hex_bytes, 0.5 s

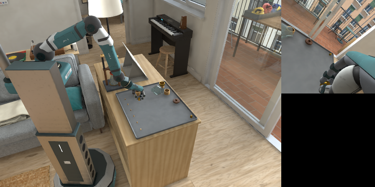R -44 893 1094, 5 100 0, 100 -5 4, 4, tips 15 36 123, 22 52 125, 4 59 126. Base. Camera 1094, -2 62 79, 100 4 0

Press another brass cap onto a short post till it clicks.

BFC6A4516802815607FFF80080080080981E8138077DA7ED800800800
